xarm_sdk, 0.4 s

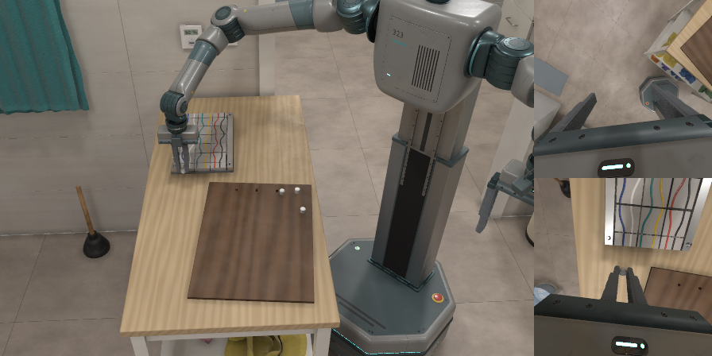R 535 -573 75, 0 1 -100, -67 75 1, 17. L 539 487 477, 0 0 -100, 0 -100 0, 128. Base. Camera 1397 626 1262, -56 -52 -65, -68 73 0
right.set_servo_cartesian([535.4, -573.1, 75.2, 179.7, 0.1, -138.2])
right.set_gripper_position(113)
left.set_servo_cartesian([538.6, 487.2, 477.1, 179.9, 0.1, 0.0])
left.set_gripper_position(850)
base.move(0.0, 0.0, 0.0)

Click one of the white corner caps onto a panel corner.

right.set_servo_cartesian([511.9, -651.7, 63.2, 179.9, 0.0, -138.3])
right.set_gripper_position(55)
left.set_servo_cartesian([538.7, 486.9, 477.1, 179.9, 0.1, 0.0])
base.move(-0.2, -0.1, 0.0)
